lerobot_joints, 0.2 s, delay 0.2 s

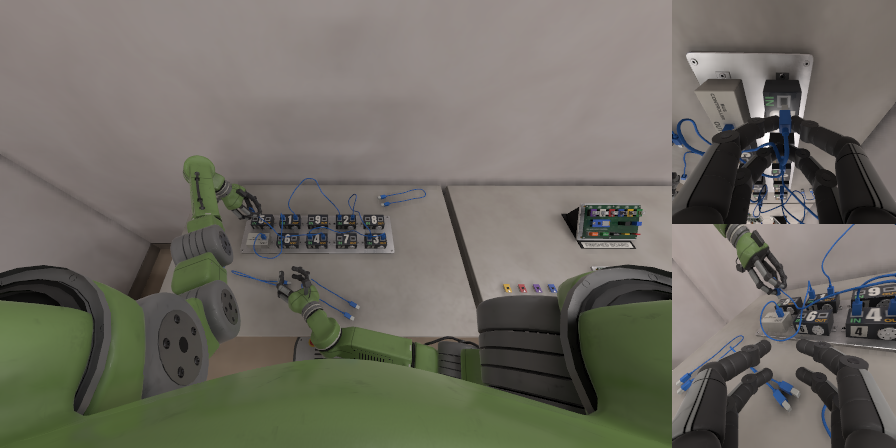R joints -77 -30 22 87 -59 -46 -155, 320 160 98, 75 56 -35, 46 -82 -33, 27, tips 18 -21 147, 18 22 147, -18 21 147, -18 -22 146. L joints 24 24 33 30 60 -117 -165, 574 318 98, 2 -37 -93, 100 -1 2, 6, tips 19 12 145, 18 -10 145, -18 -5 148, -18 4 147. Torso joints 810. Base. Head 0 60. Camera 99 1 839, 49 0 -87, 0 -100 0
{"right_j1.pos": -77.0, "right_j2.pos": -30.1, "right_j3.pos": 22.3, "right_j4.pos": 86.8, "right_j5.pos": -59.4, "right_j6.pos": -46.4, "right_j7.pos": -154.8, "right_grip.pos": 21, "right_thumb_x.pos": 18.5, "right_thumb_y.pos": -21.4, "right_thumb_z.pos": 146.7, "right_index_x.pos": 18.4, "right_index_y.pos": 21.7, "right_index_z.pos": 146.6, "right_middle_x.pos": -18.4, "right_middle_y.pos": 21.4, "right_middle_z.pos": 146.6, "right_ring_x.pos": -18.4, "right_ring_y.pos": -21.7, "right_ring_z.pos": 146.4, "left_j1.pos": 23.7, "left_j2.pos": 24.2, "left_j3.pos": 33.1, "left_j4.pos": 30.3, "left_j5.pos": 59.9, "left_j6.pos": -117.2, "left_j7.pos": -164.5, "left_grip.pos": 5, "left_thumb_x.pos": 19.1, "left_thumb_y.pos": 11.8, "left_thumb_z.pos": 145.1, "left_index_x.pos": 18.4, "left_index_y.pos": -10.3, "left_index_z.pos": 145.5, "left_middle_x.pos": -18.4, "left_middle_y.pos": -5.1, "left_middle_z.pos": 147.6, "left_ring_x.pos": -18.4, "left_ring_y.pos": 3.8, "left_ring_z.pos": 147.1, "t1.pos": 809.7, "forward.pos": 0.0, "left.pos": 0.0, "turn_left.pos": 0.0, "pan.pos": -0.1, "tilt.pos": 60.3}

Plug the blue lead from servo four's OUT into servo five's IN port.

{"right_j1.pos": -77.0, "right_j2.pos": -30.0, "right_j3.pos": 22.3, "right_j4.pos": 86.8, "right_j5.pos": -59.4, "right_j6.pos": -46.3, "right_j7.pos": -154.8, "right_grip.pos": 22, "right_thumb_x.pos": 18.5, "right_thumb_y.pos": -21.5, "right_thumb_z.pos": 146.7, "right_index_x.pos": 18.4, "right_index_y.pos": 21.6, "right_index_z.pos": 146.7, "right_middle_x.pos": -18.4, "right_middle_y.pos": 22.0, "right_middle_z.pos": 146.6, "right_ring_x.pos": -18.4, "right_ring_y.pos": -21.8, "right_ring_z.pos": 146.4, "left_j1.pos": 23.7, "left_j2.pos": 24.2, "left_j3.pos": 32.8, "left_j4.pos": 30.4, "left_j5.pos": 59.6, "left_j6.pos": -116.8, "left_j7.pos": -164.8, "left_grip.pos": 0, "left_thumb_x.pos": 18.8, "left_thumb_y.pos": -16.4, "left_thumb_z.pos": 128.1, "left_index_x.pos": 18.4, "left_index_y.pos": 29.9, "left_index_z.pos": 116.4, "left_middle_x.pos": -18.4, "left_middle_y.pos": 39.9, "left_middle_z.pos": 110.5, "left_ring_x.pos": -18.4, "left_ring_y.pos": -39.7, "left_ring_z.pos": 111.0, "t1.pos": 809.7, "forward.pos": 0.0, "left.pos": 0.0, "turn_left.pos": 0.0, "pan.pos": -0.2, "tilt.pos": 60.3}
